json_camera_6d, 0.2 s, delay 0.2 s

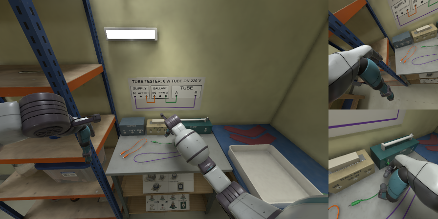R 43 195 950, -38 68 62, 74 -18 65, 12, tips 24 36 133, 26 81 135, 9 54 93. L -305 145 500, 0 86 51, 42 47 -78, 119, tips 21 14 152, 30 -130 154, 6 -130 154. Base. Head -25 31. Camera 743, 0 -86 -51
{"right": {"position": [0.043, 0.195, 0.950], "rotation": [-0.556, -0.707, 0.437, 0.739, -0.181, 0.649], "gripper": 0.012, "thumb": [0.024, 0.036, 0.133], "index": [0.026, 0.081, 0.135], "middle": [0.009, 0.054, 0.093]}, "left": {"position": [-0.305, 0.145, 0.500], "rotation": [0.909, -0.214, 0.356, 0.416, 0.468, -0.780], "gripper": 0.119, "thumb": [0.021, 0.014, 0.152], "index": [0.030, -0.130, 0.154], "middle": [0.006, -0.130, 0.154]}, "base": [0.000, 0.000, 0.000], "head": [-0.429, 0.541]}

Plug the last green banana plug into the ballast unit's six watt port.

{"right": {"position": [0.001, 0.200, 0.950], "rotation": [-0.754, -0.615, 0.231, 0.522, -0.347, 0.779], "gripper": 0.012, "thumb": [0.024, 0.036, 0.133], "index": [0.026, 0.081, 0.135], "middle": [0.009, 0.054, 0.092]}, "left": {"position": [-0.305, 0.145, 0.499], "rotation": [0.909, -0.214, 0.356, 0.416, 0.469, -0.779], "gripper": 0.119, "thumb": [0.021, 0.014, 0.152], "index": [0.030, -0.130, 0.154], "middle": [0.006, -0.130, 0.154]}, "base": [0.000, 0.000, 0.000], "head": [-0.429, 0.541]}
